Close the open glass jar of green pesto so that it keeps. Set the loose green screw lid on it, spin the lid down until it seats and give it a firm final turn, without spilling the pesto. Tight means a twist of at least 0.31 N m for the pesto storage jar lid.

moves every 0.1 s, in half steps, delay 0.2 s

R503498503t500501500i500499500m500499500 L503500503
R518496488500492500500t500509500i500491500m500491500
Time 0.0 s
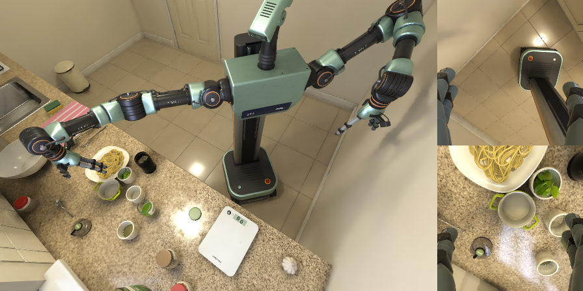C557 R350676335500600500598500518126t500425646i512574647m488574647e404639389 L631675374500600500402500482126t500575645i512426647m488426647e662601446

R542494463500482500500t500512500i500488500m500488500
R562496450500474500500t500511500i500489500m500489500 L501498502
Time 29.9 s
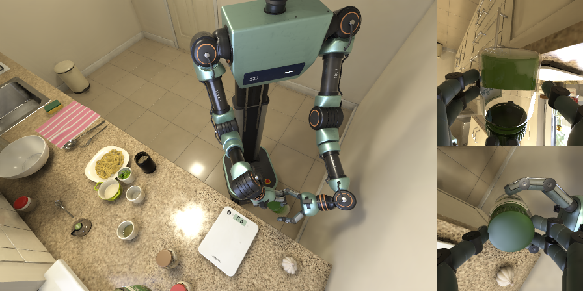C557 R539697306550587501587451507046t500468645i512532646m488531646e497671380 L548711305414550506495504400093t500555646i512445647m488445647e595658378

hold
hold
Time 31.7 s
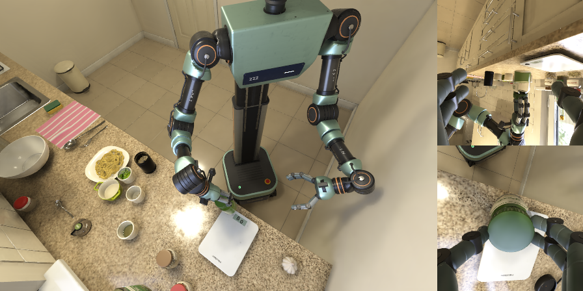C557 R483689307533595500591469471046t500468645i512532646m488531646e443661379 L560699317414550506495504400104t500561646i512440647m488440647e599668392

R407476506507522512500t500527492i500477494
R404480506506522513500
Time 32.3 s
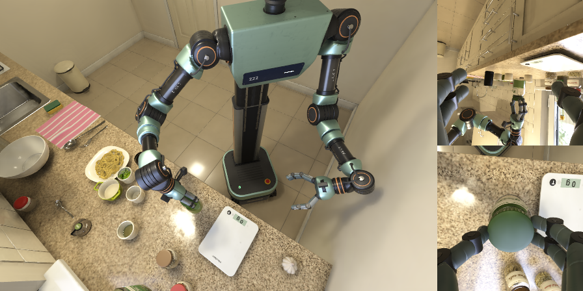C557 R450684308519598501583484447046t500468645i512532646m488531646e419641383 L560699317414550506495504400104t500561646i512440647m488440647e599668392

R404496506503522513500
R404494506503522513500
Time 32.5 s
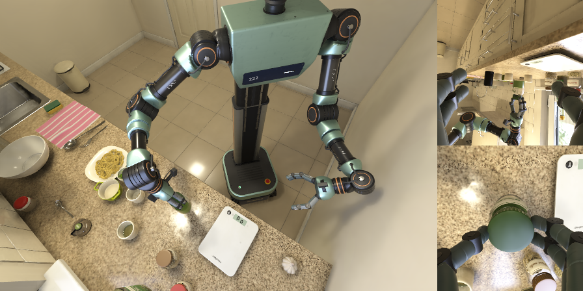C557 R439684308515599501579489439046t500468645i512532646m488531646e414634385 L560699317414550506495504400104t500561646i512440647m488440647e599668392

R407494506503524513500
R404498506501524514500
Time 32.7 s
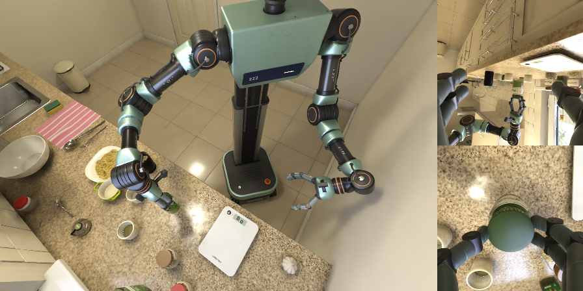C557 R431684308511599501575492434046t500468645i512532646m488531646e412630386 L560699317414550506495504400104t500561646i512440647m488440647e599668392

R413510507500522513500
R428524507499520511500
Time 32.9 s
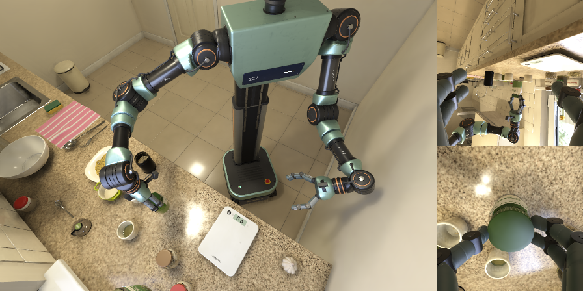C557 R420684308506600501569496427046t500468645i512532646m488531646e409625387 L560699317414550506495504400104t500561646i512440647m488440647e599668392

R455536505499514508500
R481546505
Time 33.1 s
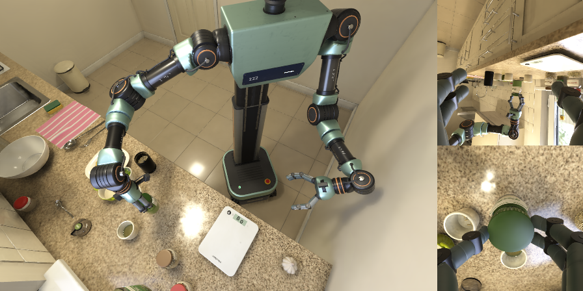C557 R409687308501600501561500421046t500468645i512532646m488531646e408622388 L560699317414550506495504400104t500561646i512440647m488440647e599668392

R498542504
R503534503
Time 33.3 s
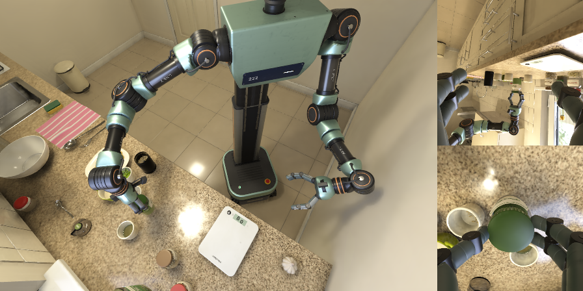C557 R406691308500600501559500419046t500468645i512532646m488531646e409624388 L560699317414550506495504400104t500561646i512440647m488440647e599668392

R504526502
R503520503
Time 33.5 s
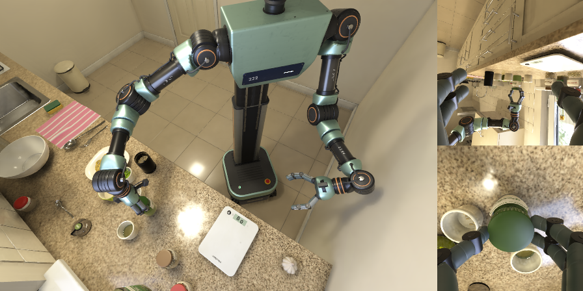C557 R406697308500600501559501419046t500468645i512532646m488531646e411630388 L560699317414550506495504400104t500561646i512440647m488440647e599668392

R503510503
hold
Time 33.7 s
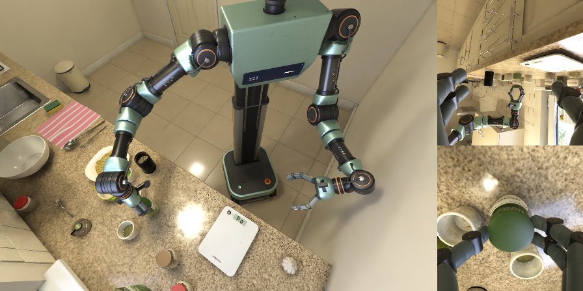C557 R406700308500600501559501419046t500468645i512532646m488531646e412632388 L561699317414550506495504400104t500561646i512440647m488440647e599668392

hold
hold
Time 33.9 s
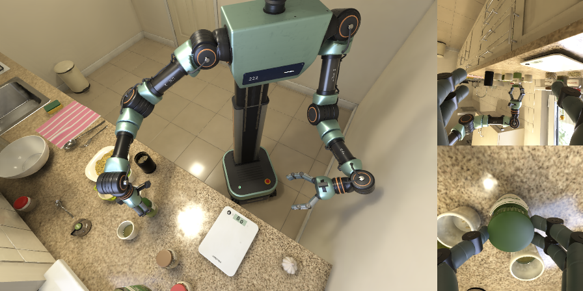C557 R406700308500600500559500420046t500468645i512532646m488531646e413633387 L561698317414550506495504400104t500561646i512440647m488440647e599668392

hold
hold
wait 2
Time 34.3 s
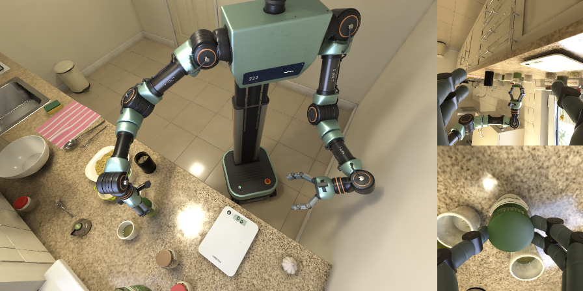C557 R406700308500600500559500420046t500468645i512532646m488531646e413633387 L561699317414550506495504400104t500561646i512440647m488440647e599668392

L504498502
hold
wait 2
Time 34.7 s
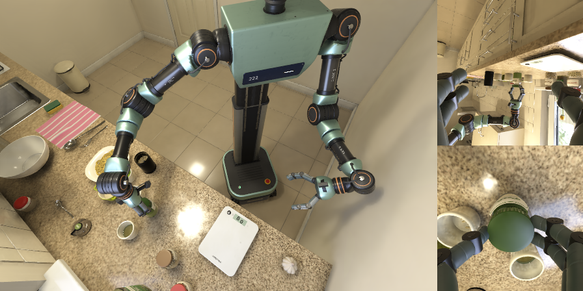C557 R406700308500600500559500420046t500468645i512532646m488531646e413633387 L561699317414550506495504400104t500561646i512440647m488440647e599668392

R504502505t500513497i500489498m500490498
Rt500501500i500499500m500499500
Rt500499500i500501500m500501500
Rt500498500i500503500m500503500
Rt500497500i500504500m500504500
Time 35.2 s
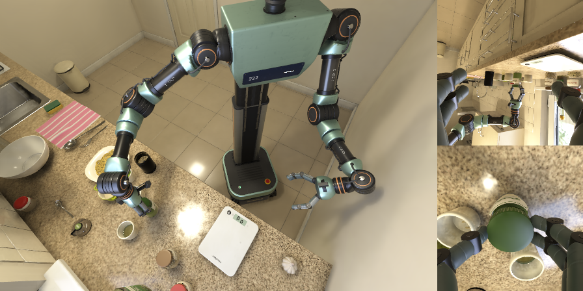C557 R406700308499600500559500420050t500465646i512532646m488532646e413633387 L561698317414550506495504400104t500561646i512440647m488440647e600668392

Rt500493500i500508500m500509500
Rt500483499i500516500m500516500
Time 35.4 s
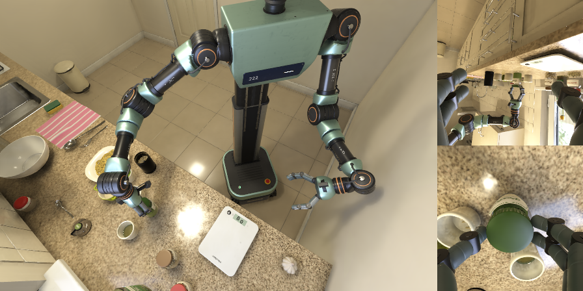C557 R406701308500600500559501420053t500464645i512534646m488533646e413633387 L561699317414550506495504400104t500561646i512440647m488440647e600668392

Rt500482500i500517500m500517500
R501496504t500488500
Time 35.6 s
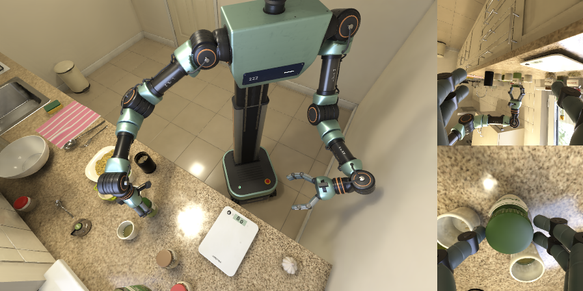C557 R406701308500600500559501420066t500458645i512540647m488540646e413633387 L561699317414550506495504400104t500561646i512440647m488440647e600668392

hold
Rm500503500
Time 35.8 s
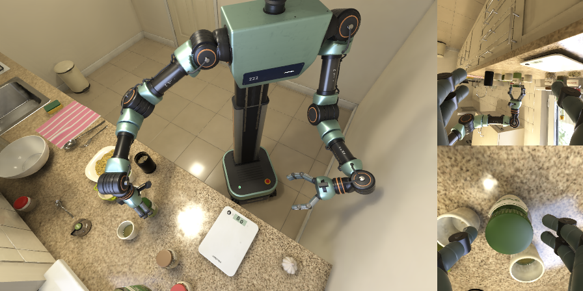C557 R406701308500600500559501420084t500448645i512549647m488549647e413633387 L561699317414550506495504400104t500561646i512440647m488440647e600668392

hold
hold
hold
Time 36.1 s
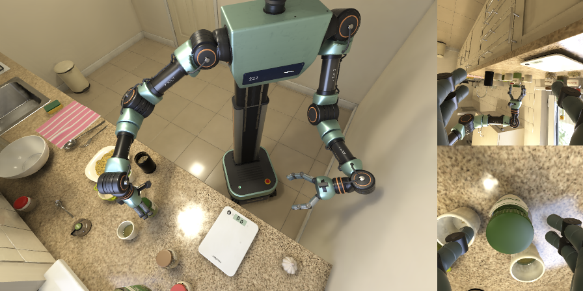C557 R406701308500600500559501420090t500446645i512553646m488553647e413633388 L561699317414550506495504400104t500561646i512440647m488440647e600668392

R503484503
R503462503
R507442502
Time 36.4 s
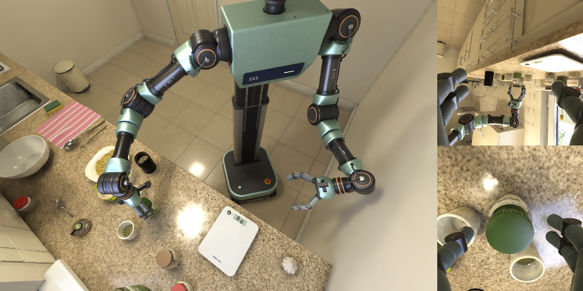C557 R406700308500600500559501420090t500446645i512553646m488553647e412632388 L561699317414550506495504400104t500561646i512440647m488440647e600668392

R518432503
R534434504
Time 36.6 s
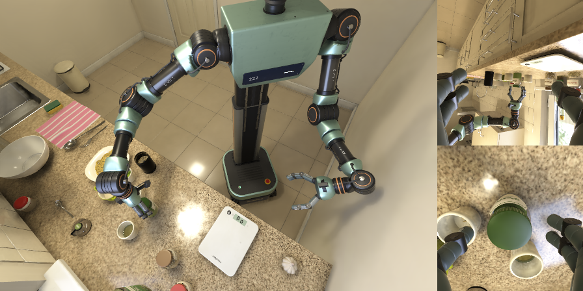C557 R406697308500600500559501420090t500446645i512553646m488553647e411630388 L561699317414550506495504400104t500561646i512440647m488440647e600668392

R549444504
R553456506 L501498502
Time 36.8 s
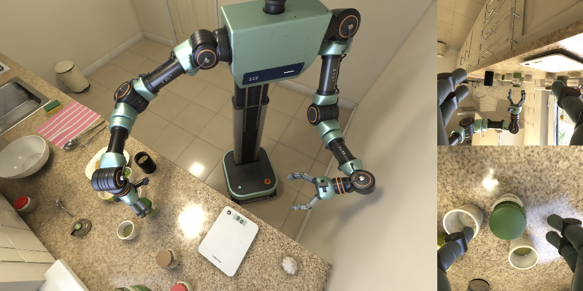C557 R408690308499600500559501420090t500446645i512553646m488553647e409625388 L561699317414550506495504400104t500561646i512440647m488440647e600668392

R549466504
R534476504
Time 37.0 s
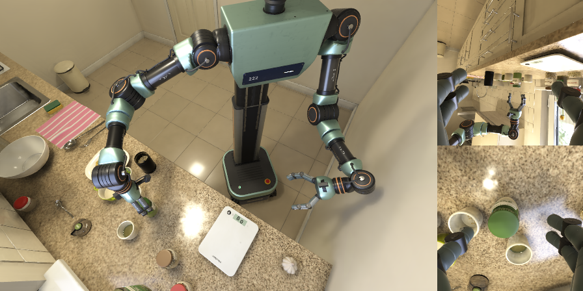C557 R413684308499600500559501420090t500446645i512553646m488553647e408621388 L561698317414550506495504400104t500561646i512440647m488440647e600668392

R515488503
hold
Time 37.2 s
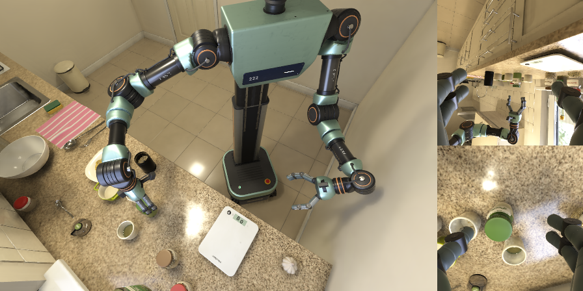C557 R418681309499600500559501420090t500446645i512553646m488553647e408621387 L561698317414550506495504400104t500561646i512440647m488440647e599668392

hold
hold
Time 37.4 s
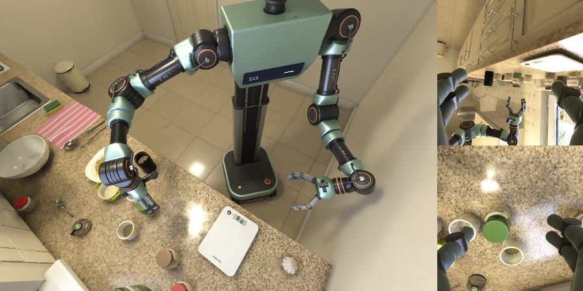C557 R420679308499600500559501420090t500446645i512553646m488553647e408621387 L561698317414550506495504400104t500561646i512440647m488440647e599668392

hold
L503498503
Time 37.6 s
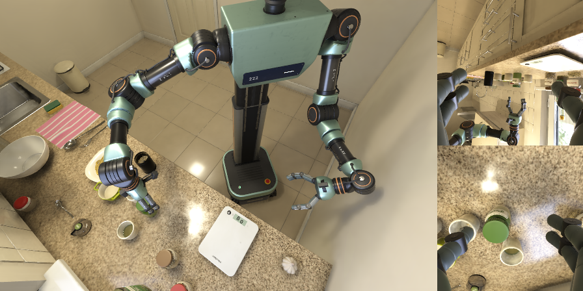C557 R420679308500600501559501420090t500446645i512553646m488553647e408621387 L561698317414550506495504400104t500561646i512440647m488440647e599668392

hold
hold
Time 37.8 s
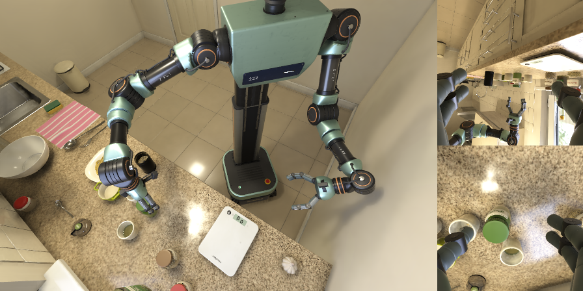C557 R420679308500600501559501420090t500446645i512553646m488553647e408621387 L561698317414550506495504400104t500561646i512440647m488440647e599668392

hold
hold
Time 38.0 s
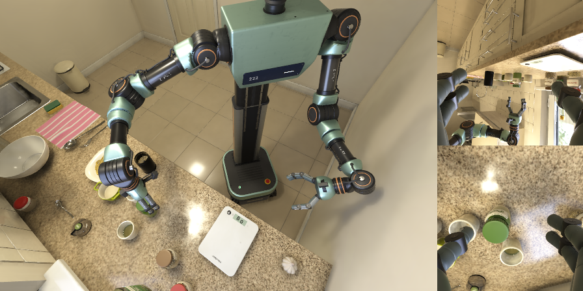C557 R420679308500600501559501420090t500446645i512553646m488553647e408621387 L561698317414550506495504400104t500561646i512440647m488440647e599668392

hold
hold
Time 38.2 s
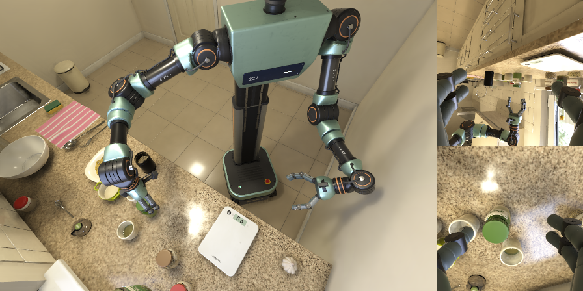C557 R420679308500600500559501420090t500446645i512553646m488553647e408621387 L561698317414550506495504400104t500561646i512440647m488440647e599668392

done
